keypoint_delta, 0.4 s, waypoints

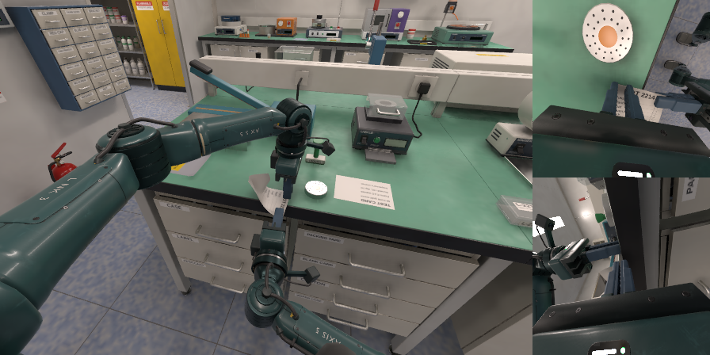R 31 414 386, 17 0 99, 1 100 0, 2. L 58 404 459, 1 100 0, -26 0 -96, 14. Head 15 38. Camera 1267, 0 61 79, 100 0 0

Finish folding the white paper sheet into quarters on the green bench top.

R500500500500462500500539499 L500507501500500499500500499
